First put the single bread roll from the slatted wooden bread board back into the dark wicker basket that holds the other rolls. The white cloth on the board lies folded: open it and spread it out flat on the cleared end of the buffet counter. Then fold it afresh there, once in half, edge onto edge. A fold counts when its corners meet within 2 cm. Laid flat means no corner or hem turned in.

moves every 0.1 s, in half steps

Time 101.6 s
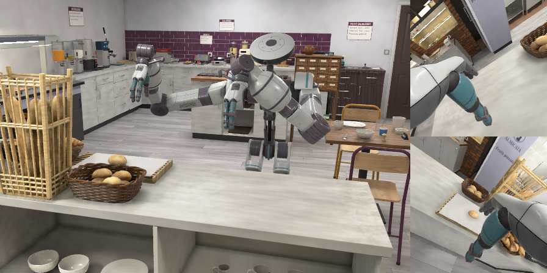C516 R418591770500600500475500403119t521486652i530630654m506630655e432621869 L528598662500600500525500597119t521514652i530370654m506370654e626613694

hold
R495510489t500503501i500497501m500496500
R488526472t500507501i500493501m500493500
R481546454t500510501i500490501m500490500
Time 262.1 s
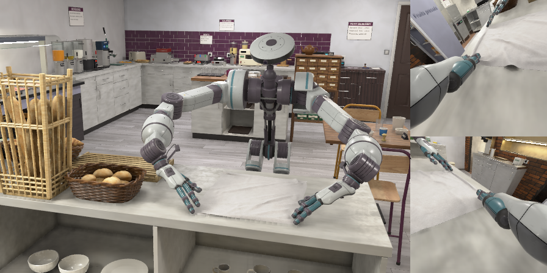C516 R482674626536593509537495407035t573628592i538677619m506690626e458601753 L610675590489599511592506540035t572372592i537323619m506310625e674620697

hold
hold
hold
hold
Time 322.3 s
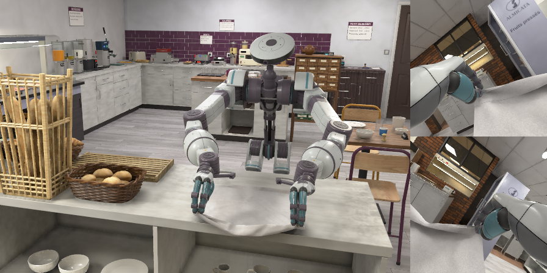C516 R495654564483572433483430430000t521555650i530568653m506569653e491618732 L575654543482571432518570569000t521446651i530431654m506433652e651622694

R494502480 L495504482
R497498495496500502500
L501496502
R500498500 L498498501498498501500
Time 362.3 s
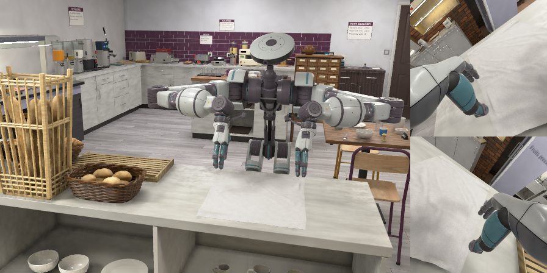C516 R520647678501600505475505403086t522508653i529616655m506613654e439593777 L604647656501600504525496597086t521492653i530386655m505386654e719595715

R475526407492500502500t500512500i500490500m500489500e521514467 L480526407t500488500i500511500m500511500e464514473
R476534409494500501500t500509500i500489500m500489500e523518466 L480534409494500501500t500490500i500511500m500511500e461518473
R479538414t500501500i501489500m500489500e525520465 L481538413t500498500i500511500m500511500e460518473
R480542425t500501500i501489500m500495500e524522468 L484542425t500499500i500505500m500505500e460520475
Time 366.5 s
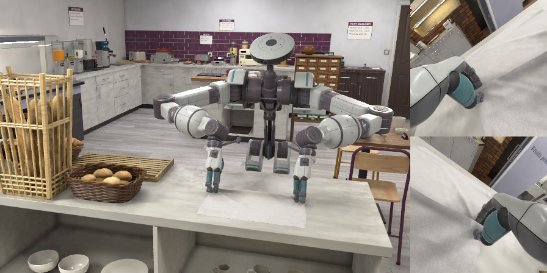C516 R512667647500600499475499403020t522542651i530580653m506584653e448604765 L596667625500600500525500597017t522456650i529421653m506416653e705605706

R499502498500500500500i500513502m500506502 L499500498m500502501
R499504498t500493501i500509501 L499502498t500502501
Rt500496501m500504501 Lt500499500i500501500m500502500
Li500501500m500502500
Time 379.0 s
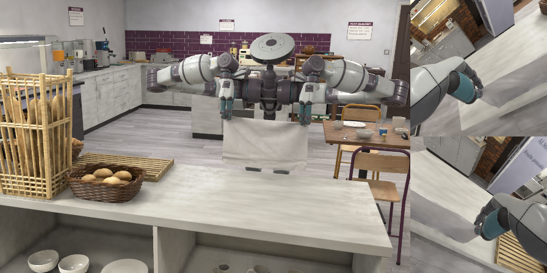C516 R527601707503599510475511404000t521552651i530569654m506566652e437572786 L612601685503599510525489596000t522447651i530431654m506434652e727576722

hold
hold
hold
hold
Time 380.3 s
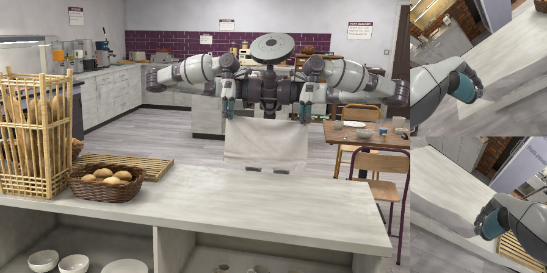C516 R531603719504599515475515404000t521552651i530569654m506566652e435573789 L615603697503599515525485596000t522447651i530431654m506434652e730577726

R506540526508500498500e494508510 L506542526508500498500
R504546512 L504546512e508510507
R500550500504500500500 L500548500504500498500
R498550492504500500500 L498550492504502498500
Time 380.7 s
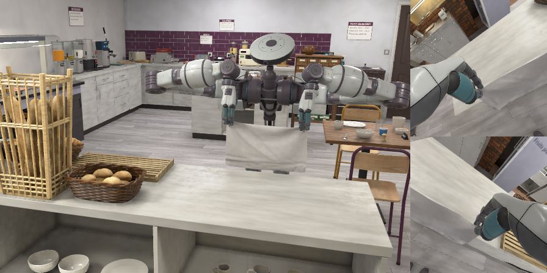C516 R531613723504598519475519405000t521552651i530569654m506566652e434576790 L616613701504598519524481595000t521447651i530431654m506434652e732580727

R494552480505500497500 L494552480506500499500
R493552468505500497500 L493552468504500500500
R487552453 L487552453504500500500
R484552438504500500500e506520481 L485552440506500499500
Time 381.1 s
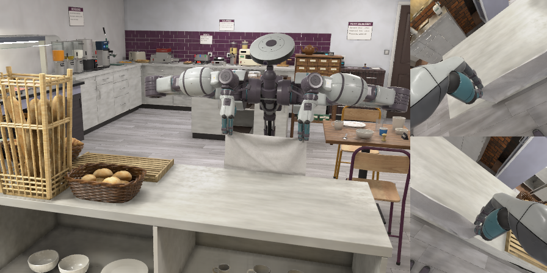C516 R530624716505597523475523406000t521552651i530569654m506566652e434582788 L614624694505597523525477594000t521447651i530431654m506434652e730585725

R482554433506500499500 L483554432506500499500
R480552429505500497500 L482554429505500497500
R482554429505500497500 L482554429505500497500
R482552429505500497500 L480550429504500500500e468516473
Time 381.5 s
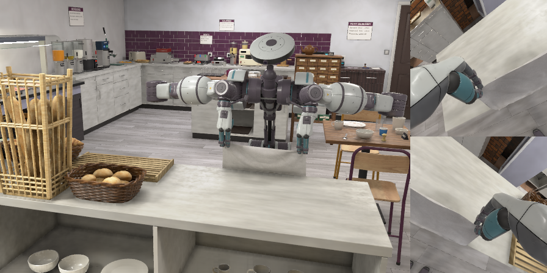C516 R526635702507596528476529407000t521552651i530569654m506566652e437587782 L610635680507596528524471593000t521447651i530431654m506434652e724590719

R482552429504500498500 L482552430504500500500e469514475
R482548429504500498500 L483550428504500498500e466516473
R481546427506500499500 L481548427505500497500e460518469
R480544425506502499500 L480544425506500499500e458518470
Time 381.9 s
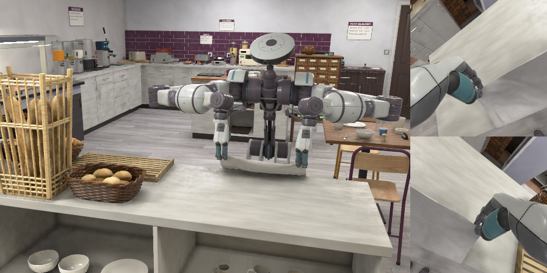C516 R522646687508594533477534409000t521552651i530569654m506566652e441592774 L606646665509594533524466591000t521447651i530431654m506434652e716593712

R480538425505502497500 L480538425506500499500e456514471
R482536429505500497500 L482534429506500499500
R482530429506500499500e530510458 L482530429505500497500
R482526426506500499500e534506456 L481528427505500497500
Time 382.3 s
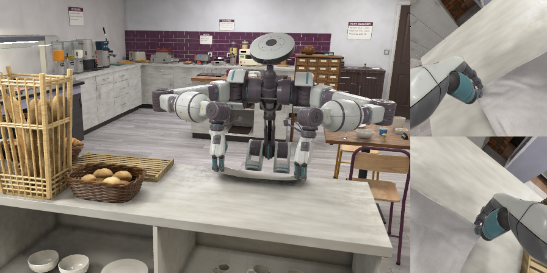C516 R518653672510591539477540411000t521552651i530569654m506566652e447595765 L602653650510592539523460589000t521447651i530431654m506434652e705596706

R482524424505500497500e535508458 L481526427506500499500
R480526425505500497500e538510456 L481524427506500499500
R482524429506500499500 L482522429505500497500
R482520430504500500500 L482518429504500498500
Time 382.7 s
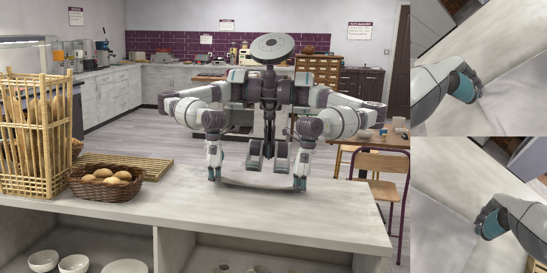C516 R514659656512589545478546414000t521552651i530569654m506566652e456597755 L598659634511589544523454586000t521447651i530431654m506434652e692598699

R483514437503500501500 L483514437504500498500
R485512445 L485512445502500499500
R486508446500500500500 L486508446500500500500e448500482
R486506446502500499500e540498464 L486506446500500500500e447496484
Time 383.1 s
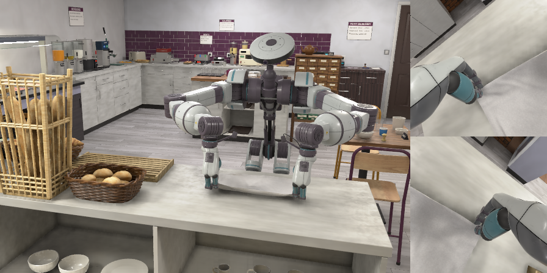C516 R511661645512588547478548415000t521552651i530569654m506566652e465599746 L595661623512587547523451584000t521447651i530431654m506434652e680600695

R486504446e544494464 L486504446502500499500e443496484
R487506448501500502500 L487506448
R489506456 L488506454
R493504465500500500500 L492506466499500498500
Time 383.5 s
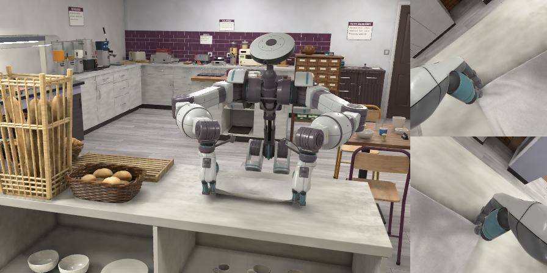C516 R508663634512586549479551416000t521552651i530569654m506566652e475599739 L592662612512586549522450583000t521447651i530431654m506434652e667600692

R494500480 L495502482
hold
hold
hold
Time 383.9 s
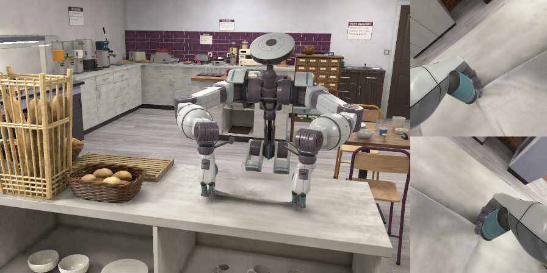C516 R507663630513586549479551416000t521552651i530569654m506566652e477599737 L591663608512586549522450584000t521447651i530431654m506434652e664600692

hold
Lt502488496
Rt501505498i500496498m500504501 Lt501496498i499504498m500496501
R500500500t501489501i500508500m500513502 Lt500511501i499492500m500487502
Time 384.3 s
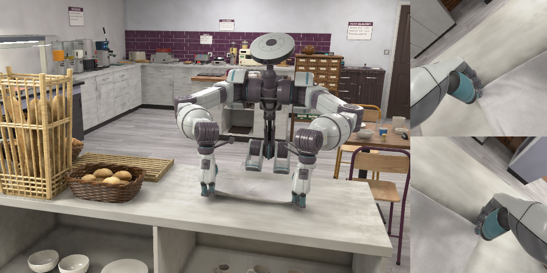C516 R507663630512586549479550416000t521552651i530569654m506567652e477599737 L591663608512586549522450584000t521448651i530430654m506433652e664600692

Rt500479502i500516501m500519502 Lt500521502i500484501m500484502
Rt500477502i500518501m500516501 Lt500524502i500483501m500484501
Rt500485501i500511501 Lt500515501
Rt500495500 Li500497500
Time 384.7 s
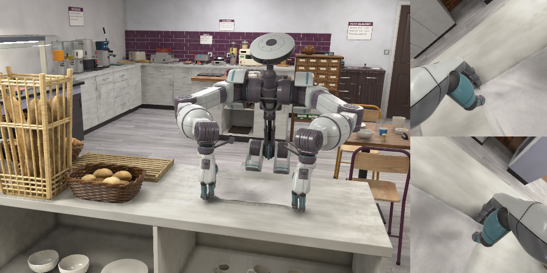C516 R507663630512586549479550416035t521531653i530586655m506586654e477599737 L591663608512587549522450584034t521470653i530414655m506415654e664600692

Lt500501500
hold
hold
hold
R499496489 L499494489
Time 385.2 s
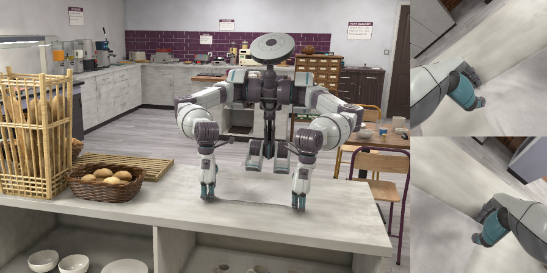C516 R507663630512586549479550416036t521530653i530586655m506586654e477599737 L592663608512587549522450584036t521471653i530414655m506414654e664600692

R496490479 L496490479
R496486475498502501500 L494488476
R494486479 L497486477497500499500
R495478482495500503500 L496476479492500502500
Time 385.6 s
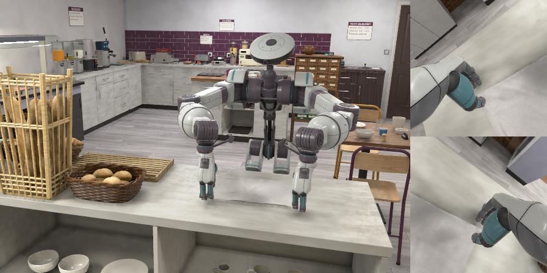C516 R506661626513587548478550416036t521530653i530586655m506586654e482598734 L591661604512587548522450584036t521471653i530414655m506414654e659599691

R497466486488500504500 L497466486488500504500
R497460490487500505500 L500460491486500503500
R499460494486500503500e474476515 L499458494486500503500e528476502
R500466496487500502500 L497466495488500504500
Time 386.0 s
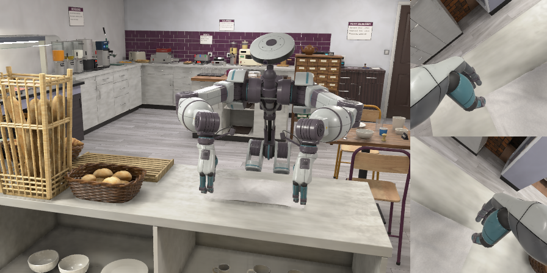C516 R506652623510591539477540412036t521530653i530586655m506586654e479594736 L590652601510591539523460589036t521471653i530414655m506414654e663595691

R498474496490500503500 L500474496490500503500
R499488498 L498486496
hold
L500502500
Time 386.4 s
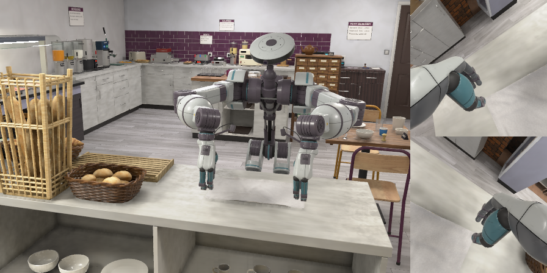C516 R506650622509593536476537410036t521530653i530586655m506586654e476592737 L590649600509593536523463590036t521471653i530414655m506414654e665593691

hold
R501496502t500499500i500501500m500501500 L503496501t500502500i500498500m500498500
R499478512494500501500t500495500i500505500m500505500 L512480510494500501500t500505500i500494500m500494500
R498456526487500502500t500492500i500508500m500508500 L522458520488500504500t500509500i500491500m500491500
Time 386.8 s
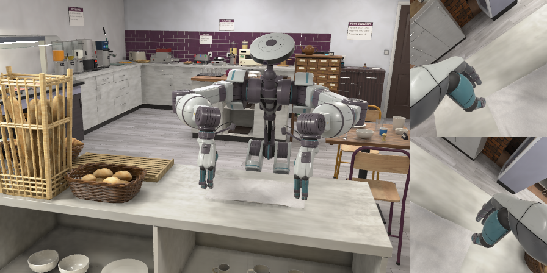C516 R505647623508594534476535409041t521528653i530589655m506589654e475591738 L591647601509594533523465591043t521473653i530410655m506410654e668593692

R497432547481500503500t500489500i500510500m500510500 L534432536482500505500t500511500i500489500m500489500
R500418561478500505500t500488500i500511500m500511500e422466567 L542416548480500506500t500512500i500489500m500489500e606468531
R496420572478500505500t500488500i500511500m500511500e423466573 L552418559479500506500t500512500i500489500m500489500e614470538
R498430580481500503500t500488500i500511500m500511500e426474576 L560432564481500507500t500511500i500489500m500489500e614478547
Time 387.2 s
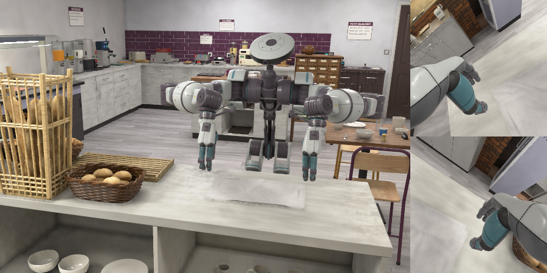C516 R505633634505598520475520405065t521515653i530601655m506601654e459585752 L599633609506598520524479595067t521486653i530398655m506398654e689587698

R499450586486500503500t500488500i500511500m500511500e432484577 L569450568485500505500t500511500i500489500m500489500
R500462592488498504500t500491500i500509500m500509500e438490577 L573462573488500504500t500508500i500492500
R498472598490500503500e442492579 L573470577490500503500
R499472599489500501500 L573470577490500503500
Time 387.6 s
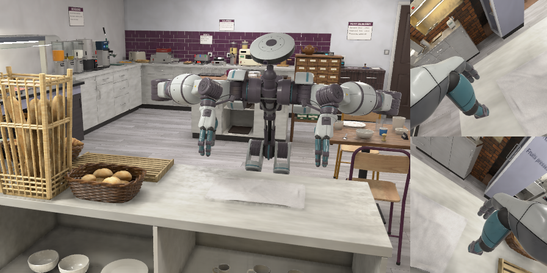C516 R504623655502600506475507404089t521503653i530613655m506613654e445582769 L616623626502600507525493597089t521497653i530387655m506387654e713585711

R498478598492500502500 L574476579493500504500
R499480590492500502500 L570478572493502504500
R499484568494500501500 L554484553495502503500
R500492545e482494536 L536490535498500501500e541494540
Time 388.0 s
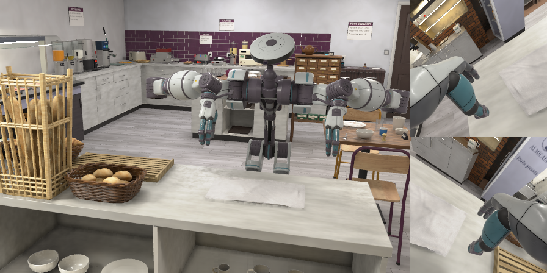C516 R505618672500600499475499403090t521503653i530613655m506613654e436583784 L629618640500600500526500597089t521497653i530387655m506387654e731587725

R499498521 L517496516
R498500505503500501500 L506500504502500499500
hold
L499500498
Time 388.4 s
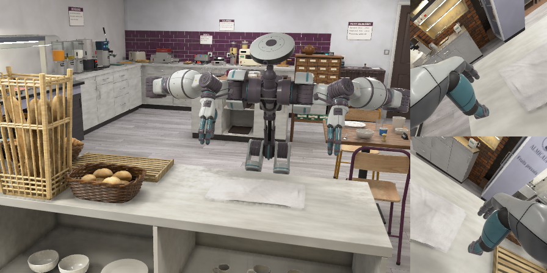C516 R504618674500600500475500403090t521503653i530613655m506613654e435582786 L631618641500600500525500597089t521497653i530387655m506387654e733586728

R500500500
hold
hold
hold
hold
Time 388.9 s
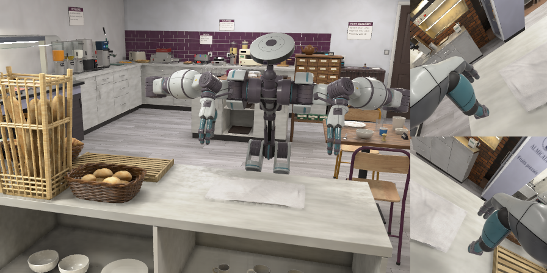C516 R504618674500600500475500403090t521503653i530613655m506613654e435582786 L630618641500600500525500597089t521497653i530387655m506387654e733585727

L500498500
L500498500
hold
hold
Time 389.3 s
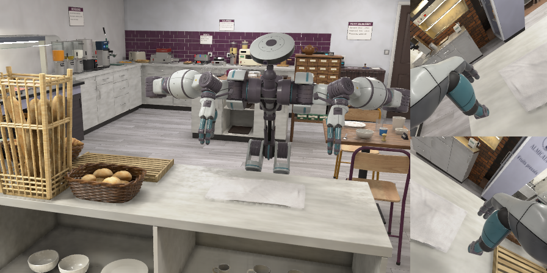C516 R504618674500600500475500403090t521503653i530613655m506613654e435582786 L630618641500600500525500597089t521497653i530387655m506387654e733585727

hold
hold
hold
hold
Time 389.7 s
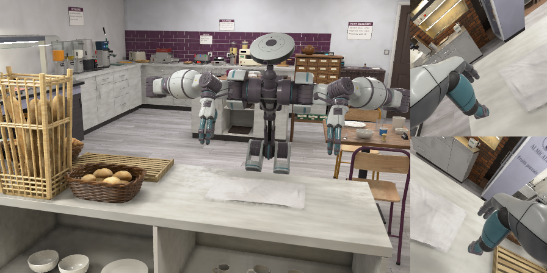C516 R504618674500600500475500403090t521503653i530613655m506613654e435582786 L630618641500600500525500597089t521497653i530387655m506387654e733585727

hold
hold
hold
hold
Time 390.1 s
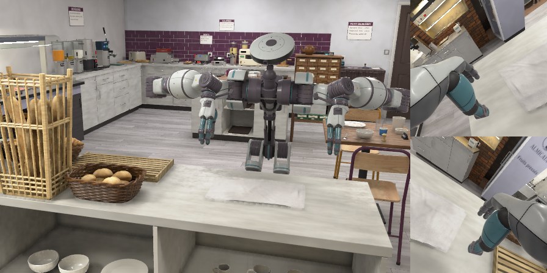C516 R504618674500600500475500403090t521503653i530613655m506613654e435582786 L630618641500600500525500597089t521497653i530387655m506387654e733585727

done
